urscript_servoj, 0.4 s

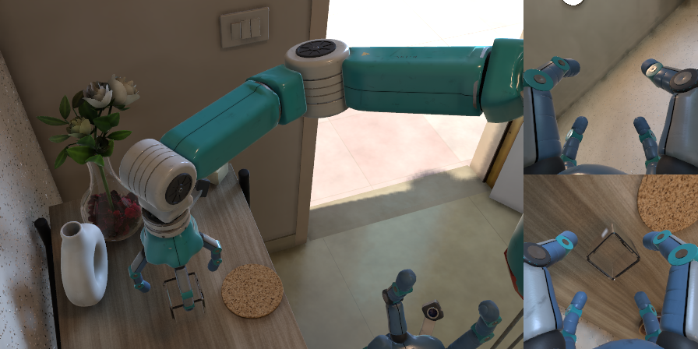R joints 55 55 -47 81 74 -94 -60, 525 -359 88, 0 0 -100, -3 100 0, 88, tips 0 -51 123, 50 0 123, 0 50 123, -50 0 123. L joints 40 -6 -55 76 28 81 22, 345 -60 355, 0 0 100, 0 -100 0, 83, tips 0 48 123, 48 0 123, 0 -48 124, -48 0 123. Torso joints 444. Camera 550 101 774, -22 -65 -73, -95 32 0
servoj([0.9672, 0.9617, -0.8151, 1.4159, 1.2940, -1.6369, -1.0525]) # right
rq_move(77) # right
set_thumb([0.000, -0.051, 0.123]) # right
set_index([0.050, 0.000, 0.123]) # right
set_middle([0.000, 0.050, 0.123]) # right
set_ring([-0.050, 0.000, 0.123]) # right
servoj([0.6920, -0.1065, -0.9613, 1.3187, 0.4913, 1.4224, 0.3903]) # left
rq_move(86) # left
set_thumb([0.000, 0.048, 0.123]) # left
set_index([0.048, 0.000, 0.123]) # left
set_middle([0.000, -0.048, 0.124]) # left
set_ring([-0.048, 0.000, 0.123]) # left
set_torso([0.444])

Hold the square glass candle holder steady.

servoj([0.9204, 0.9274, -0.8358, 1.3919, 1.2522, -1.5763, -1.0415]) # right
rq_move(124) # right
set_thumb([0.000, -0.038, 0.123]) # right
set_index([0.036, 0.000, 0.123]) # right
set_middle([0.000, 0.036, 0.123]) # right
set_ring([-0.036, 0.000, 0.123]) # right
set_thumb([0.000, 0.049, 0.124]) # left
set_index([0.049, 0.000, 0.124]) # left
set_middle([0.000, -0.049, 0.123]) # left
set_ring([-0.049, 0.000, 0.124]) # left
